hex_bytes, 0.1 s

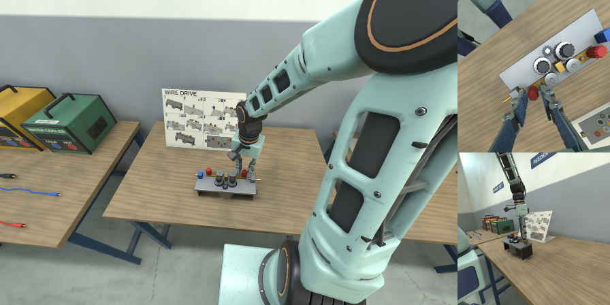R 63 554 378, 0 100 0, -91 0 41, 29. Base. Camera 693, 0 76 65, 100 0 0

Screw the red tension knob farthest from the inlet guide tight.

8008008007FF801894E01800800800
